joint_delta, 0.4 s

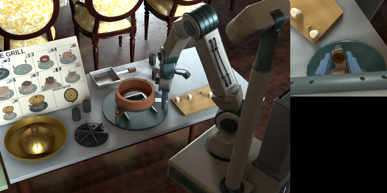R joints -24 22 -35 131 23 33 -62, 425 -41 76, 0 0 -100, -55 83 0, 36. Torso joints 482. Base. Camera -508 1067 1259, 53 -56 -63, -71 -71 3

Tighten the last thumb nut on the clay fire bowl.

R613478633500402483109500
